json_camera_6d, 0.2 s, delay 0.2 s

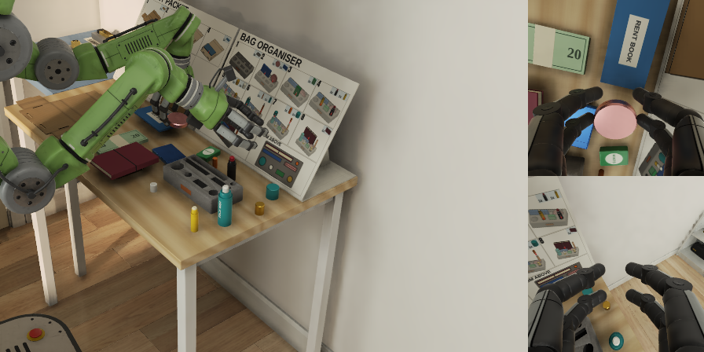R -19 -89 1365, 77 43 47, 21 53 -82, 23, tips 18 -20 146, 18 19 147, -18 20 146, -18 -20 146. L -240 -164 1742, -17 77 61, 64 -38 67, 34, tips 18 26 146, 18 -23 146, -18 -35 147, -18 34 147. Base. Camera 878, 6 -85 -53
{"right": {"position": [-0.019, -0.089, 1.365], "rotation": [0.603, -0.730, -0.320, 0.205, 0.530, -0.823], "gripper": 0.023, "thumb": [0.018, -0.020, 0.146], "index": [0.018, 0.019, 0.147], "middle": [-0.018, 0.020, 0.146], "ring": [-0.018, -0.020, 0.146]}, "left": {"position": [-0.240, -0.164, 1.742], "rotation": [-0.752, -0.504, 0.425, 0.636, -0.384, 0.669], "gripper": 0.034, "thumb": [0.018, 0.026, 0.146], "index": [0.018, -0.023, 0.146], "middle": [-0.018, -0.035, 0.147], "ring": [-0.018, 0.034, 0.147]}, "base": [0.000, 0.000, 0.000]}

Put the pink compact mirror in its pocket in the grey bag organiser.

{"right": {"position": [-0.019, -0.089, 1.365], "rotation": [0.603, -0.731, -0.320, 0.206, 0.530, -0.823], "gripper": 0.023, "thumb": [0.018, -0.019, 0.147], "index": [0.018, 0.019, 0.147], "middle": [-0.018, 0.020, 0.146], "ring": [-0.018, -0.020, 0.146]}, "left": {"position": [-0.252, -0.182, 1.737], "rotation": [-0.544, -0.721, 0.429, 0.795, -0.280, 0.538], "gripper": 0.040, "thumb": [0.018, 0.028, 0.147], "index": [0.018, -0.028, 0.147], "middle": [-0.018, -0.021, 0.146], "ring": [-0.018, 0.022, 0.146]}, "base": [0.000, 0.000, 0.000]}
